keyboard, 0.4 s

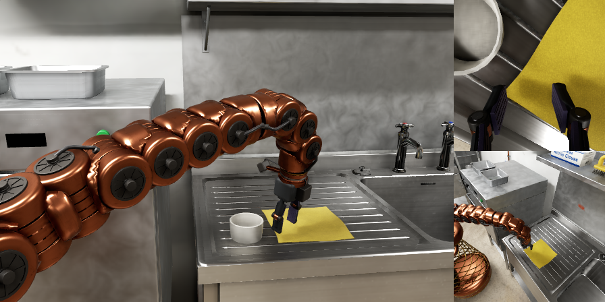R 146 437 895, -7 97 22, 71 -10 69, 49. Camera 481, 0 27 96, 100 0 0

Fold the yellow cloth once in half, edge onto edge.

> a6 r2 s2 k1 q7 l1
